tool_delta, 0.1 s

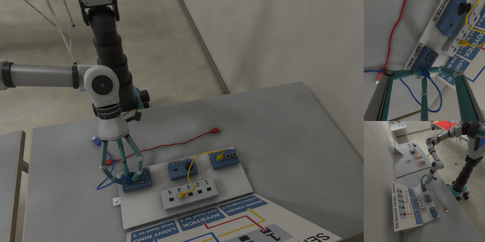R -109 642 195, 19 81 -56, 23 -59 -78, 25, tips 0 -17 198, 18 11 200, -17 10 199. Camera 1503, 7 84 53, 100 -9 0

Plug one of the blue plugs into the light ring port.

R500501491500500500499t500499500i498499500m500500500
